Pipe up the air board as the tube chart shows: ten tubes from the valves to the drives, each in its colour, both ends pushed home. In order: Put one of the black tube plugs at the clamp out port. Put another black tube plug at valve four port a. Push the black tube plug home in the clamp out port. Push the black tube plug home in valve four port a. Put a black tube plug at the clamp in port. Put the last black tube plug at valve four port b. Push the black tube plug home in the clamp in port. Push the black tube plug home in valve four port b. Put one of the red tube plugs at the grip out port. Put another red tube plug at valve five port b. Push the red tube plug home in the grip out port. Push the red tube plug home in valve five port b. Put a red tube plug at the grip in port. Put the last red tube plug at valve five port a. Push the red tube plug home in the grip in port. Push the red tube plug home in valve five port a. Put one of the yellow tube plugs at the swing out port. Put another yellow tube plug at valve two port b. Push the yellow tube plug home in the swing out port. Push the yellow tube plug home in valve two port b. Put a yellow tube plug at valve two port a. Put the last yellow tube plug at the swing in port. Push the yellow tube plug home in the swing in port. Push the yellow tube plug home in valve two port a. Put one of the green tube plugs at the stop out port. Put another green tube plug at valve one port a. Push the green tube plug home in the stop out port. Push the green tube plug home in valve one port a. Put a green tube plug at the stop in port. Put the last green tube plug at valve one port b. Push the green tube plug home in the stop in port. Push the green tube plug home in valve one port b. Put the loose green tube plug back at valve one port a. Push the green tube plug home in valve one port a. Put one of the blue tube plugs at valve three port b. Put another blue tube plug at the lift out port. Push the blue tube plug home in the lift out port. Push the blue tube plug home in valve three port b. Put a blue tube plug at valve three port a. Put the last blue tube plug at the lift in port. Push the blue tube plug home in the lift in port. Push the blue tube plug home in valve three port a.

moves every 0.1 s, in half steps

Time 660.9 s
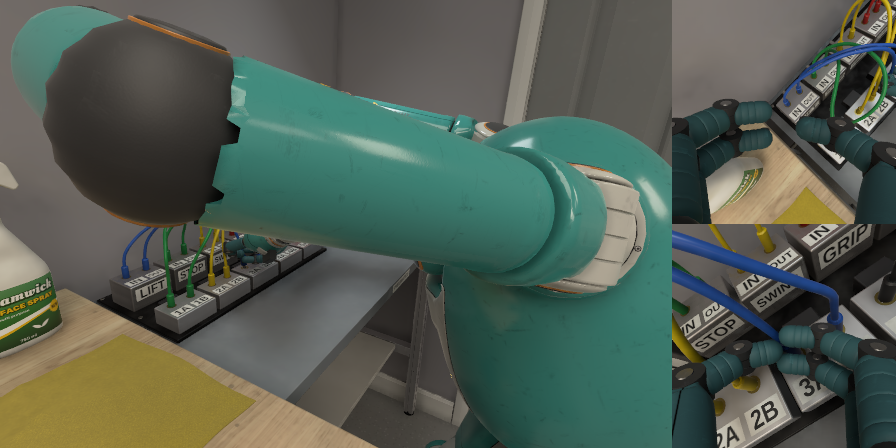C518 R452580439442559556580530552000t500490630i512505632m488502630e503505466 L418526393465570562594526522017t500518630i512483631m488484631e482499297

hold
hold
R500506502
R500510502
R500516502
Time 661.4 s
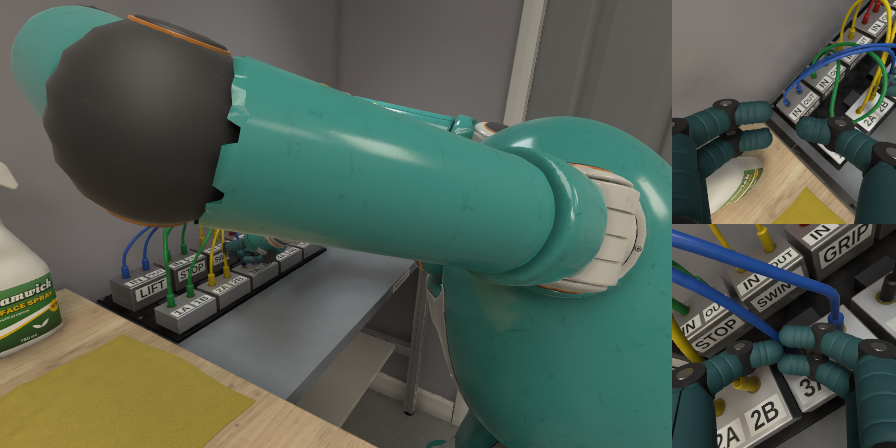C518 R452580439441558556580531552000t500491630i512505632m488502630e503505466 L418526392465570562594526522017t500518630i512483631m488484631e482499297

R500522502
R500526502
R502530504
R502532506
